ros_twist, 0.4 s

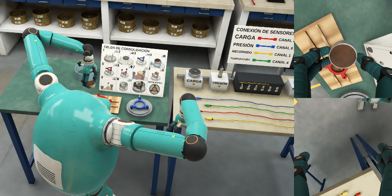R 296 -383 162, 0 0 -100, 0 100 0, 126, tips 0 -75 146, 12 74 147, -12 74 147. L 372 307 106, -1 -1 -100, 100 6 -1, 46, tips 0 33 145, 12 -31 146, -12 -30 146. Base. Camera -615 -771 1260, 62 41 -66, 58 -81 4

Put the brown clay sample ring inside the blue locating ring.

right_twist: {linear: {x: 0.000, y: 0.000, z: 0.000}, angular: {x: 0.00, y: 0.00, z: 0.00}}
right_gripper: {position: 0.126}
right_thumb: {thumb_x: 0.000, thumb_y: 0.000, thumb_z: 0.000}
right_index: {index_x: 0.000, index_y: 0.000, index_z: 0.000}
right_middle: {middle_x: 0.000, middle_y: 0.000, middle_z: 0.000}
left_twist: {linear: {x: 0.046, y: -0.155, z: 0.002}, angular: {x: 0.01, y: 0.01, z: 0.08}}
left_gripper: {position: 0.031}
left_thumb: {thumb_x: 0.000, thumb_y: 0.000, thumb_z: 0.000}
left_index: {index_x: 0.000, index_y: 0.000, index_z: 0.000}
left_middle: {middle_x: 0.000, middle_y: 0.000, middle_z: 0.000}
cmd_vel: {linear: {x: 0.000, y: 0.000}, angular: {z: 0.000}}
